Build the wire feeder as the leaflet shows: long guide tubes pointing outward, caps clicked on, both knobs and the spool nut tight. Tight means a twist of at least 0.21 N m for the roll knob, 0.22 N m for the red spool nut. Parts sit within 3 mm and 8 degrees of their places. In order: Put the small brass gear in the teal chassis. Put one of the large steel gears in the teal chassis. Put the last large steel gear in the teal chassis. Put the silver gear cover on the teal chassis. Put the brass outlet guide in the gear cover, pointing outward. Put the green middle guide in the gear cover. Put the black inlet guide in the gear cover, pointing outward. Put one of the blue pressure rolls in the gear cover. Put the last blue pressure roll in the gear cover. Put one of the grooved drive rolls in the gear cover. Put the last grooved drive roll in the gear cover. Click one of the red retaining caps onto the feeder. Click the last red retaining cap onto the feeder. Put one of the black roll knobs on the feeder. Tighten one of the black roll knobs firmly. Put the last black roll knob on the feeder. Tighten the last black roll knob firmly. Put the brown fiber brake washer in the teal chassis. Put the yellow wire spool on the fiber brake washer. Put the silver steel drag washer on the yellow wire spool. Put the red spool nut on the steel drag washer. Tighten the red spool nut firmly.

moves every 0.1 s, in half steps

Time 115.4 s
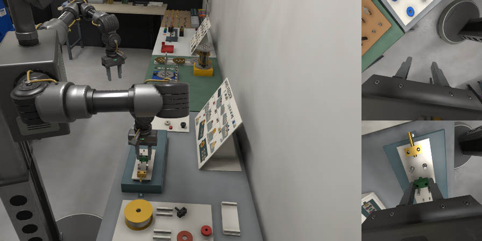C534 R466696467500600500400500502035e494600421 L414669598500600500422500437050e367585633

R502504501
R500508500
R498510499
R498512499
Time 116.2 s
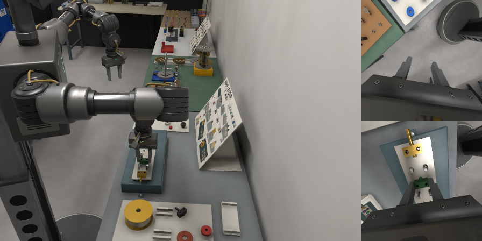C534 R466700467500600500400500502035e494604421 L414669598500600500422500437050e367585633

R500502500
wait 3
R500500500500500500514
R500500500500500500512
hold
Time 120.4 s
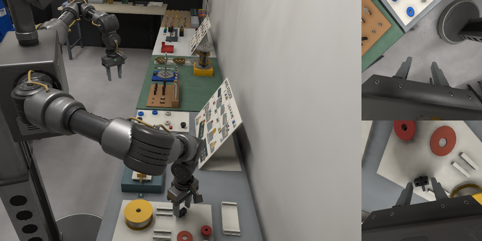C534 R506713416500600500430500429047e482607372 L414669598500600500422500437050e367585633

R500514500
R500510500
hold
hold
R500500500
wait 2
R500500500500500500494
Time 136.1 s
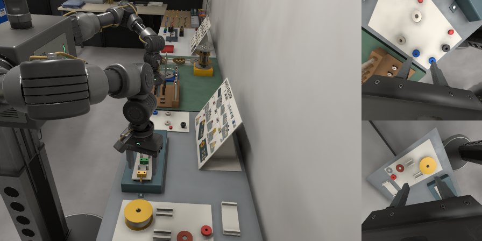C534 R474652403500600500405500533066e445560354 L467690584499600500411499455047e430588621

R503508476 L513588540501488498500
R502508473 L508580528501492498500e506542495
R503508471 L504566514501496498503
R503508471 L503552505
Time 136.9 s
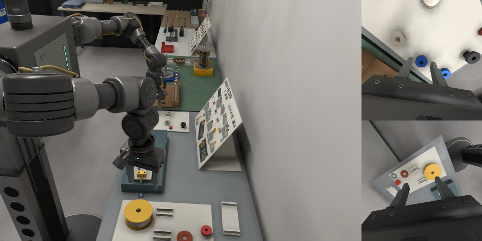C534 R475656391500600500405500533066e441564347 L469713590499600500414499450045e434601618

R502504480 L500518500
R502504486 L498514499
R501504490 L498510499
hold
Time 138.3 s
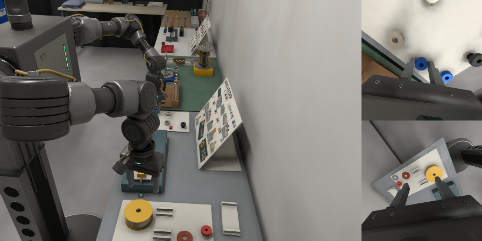C534 R475656389500600500406500533066e439565345 L468716590499600500414500450033e435603617

L500500500500500500496
L498500499500500500496
L498500499500500500496
hold
L500500500500500500496
L500500500500500500505
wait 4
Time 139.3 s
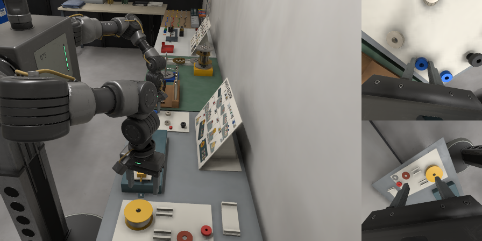C534 R475656389500600500405500533066e439565345 L468716590499600500414499450031e435603617

L500488500
L500476500
L500464500
L501452498
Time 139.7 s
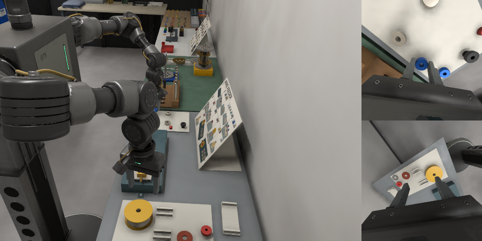C534 R476656389500600500406500533066e439565345 L468711590500600500414500450031e433601618

L501434498
L500422492
L499418468500500500500
L499424443
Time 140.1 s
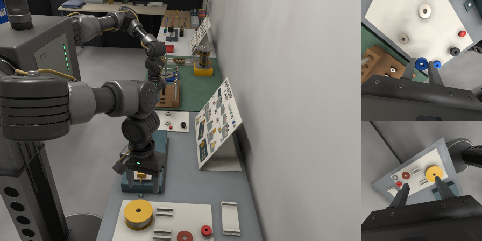C534 R475656389500600500405500533066e439565345 L468694585500600500414500449031e430594621

L500444420500498500500e541476477
L504466405499496502500
L504478399499496502500
L502482398
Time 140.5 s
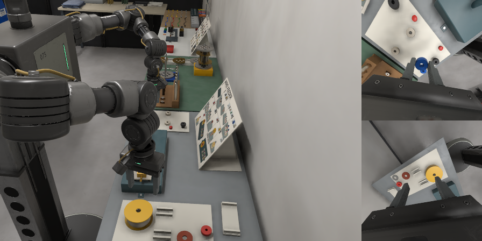C534 R476657388500600500406500533066e440564345 L469687565500600500415500447031e440591614

Re500502500 L502482398500498500500e573490439
L500480399500496500500
L501478398
L502478398499496502500
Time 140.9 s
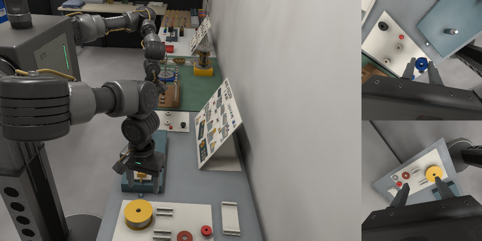C534 R475656389500600500405500533066e440565345 L469683544500600500416500445031e456589600

Re500500500 L502482398e565488413
L502484398498496499500
L501488396e556476400
L501490396500496500500e553472391
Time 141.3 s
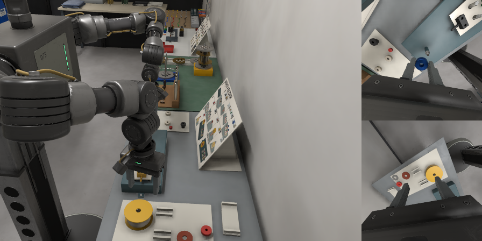C534 R476656389500600500405500533066e440565345 L469680522500600500418500443031e469586579

L503494396
L503498396500498500500e535498396
L502500398498496499500
L504498399498496499500
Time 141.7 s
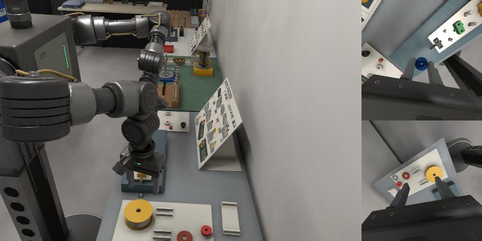C534 R476657388500600500406500533066e440565345 L470680502500600500419500441031e477584556

L503498396
L501498396500498500500e509500398
L501500398500496500500
L501500402
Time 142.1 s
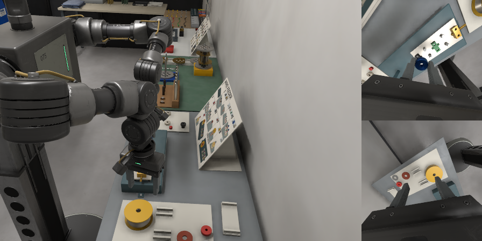C534 R475657389500600500406500533066e439565345 L470680480499600501420500439031e479586534

L503502409498496499500
L503508417
L502518434e488512431
L500528448
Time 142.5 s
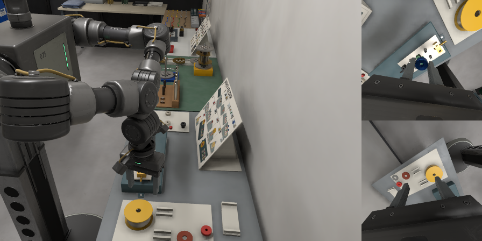C534 R475656388500600500406500533066e440564345 L471682462499600500422499438031e477588517

L499536468501498498500
L498540487
L501532498498500499500
L501528503
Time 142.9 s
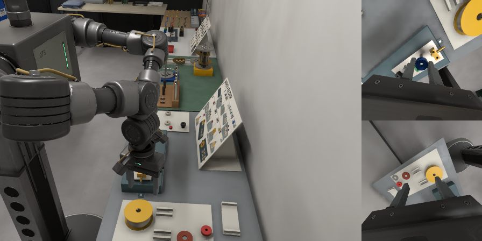C534 R476657388500600500406500533066e440564345 L471690458500600500422500437031e476594512

L499522504
L499518502
L500514500
L500510500
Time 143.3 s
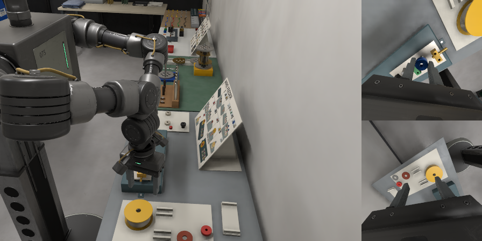C534 R475657388500600500405500533066e440564345 L471694458500600500422500437031e475597512

L500504500
hold
hold
hold
hold
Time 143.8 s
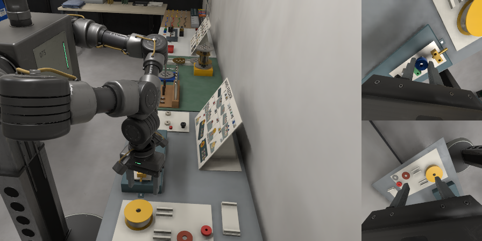C534 R476656389500600500406500533066e440564345 L471694458500600500422500437031e475597512

L500502500500514500500
L500504500500528500500
L498506499500530500500
L498506499500524500500
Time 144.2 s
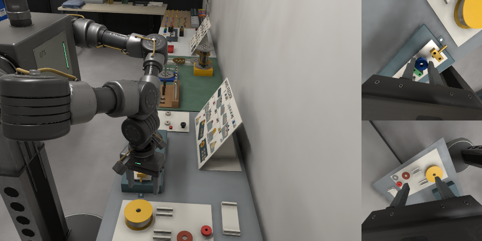C534 R476657388500600500406500533066e440564345 L471695458500600500415500448031e475597512

L498510499
L500514500500504500500
L500518500
L500518500
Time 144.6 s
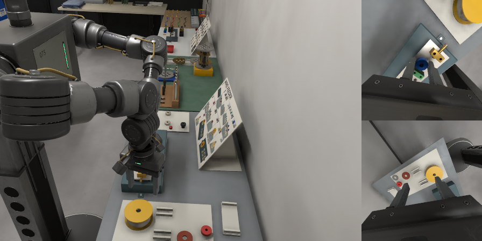C534 R475657388500600500405500533066e440564345 L471697458500600500411500455031e475599511

L498516499
L498512499
L500510500
L500508500
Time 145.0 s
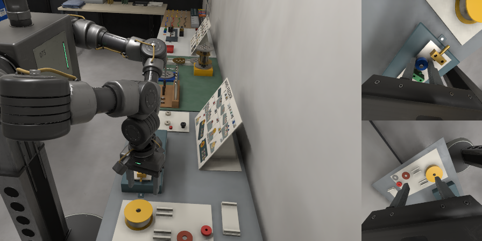C534 R476657389500600500405500533066e440564345 L470701458500600500411500455031e474601510

L500506500
hold
R500500500
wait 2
L500502500500500500514
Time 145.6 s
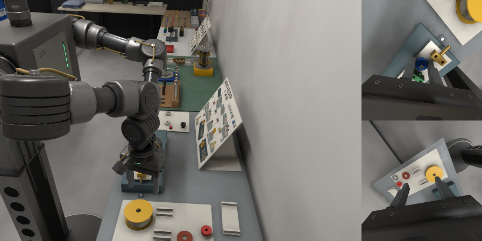C534 R475657388500600500405500533066e440564345 L471702458500600500411500455031e474602510

L500502500500500500503
hold
L500500500500500500496
L500500500500500500496
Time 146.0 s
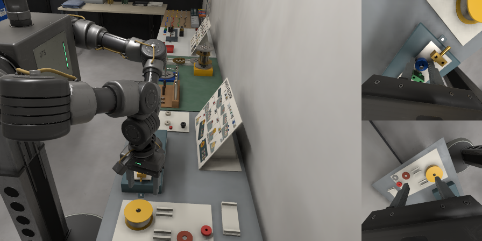C534 R476657388500600500406500533066e440564345 L471702458499600500411500455034e474602510

hold
hold
hold
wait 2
L499488502
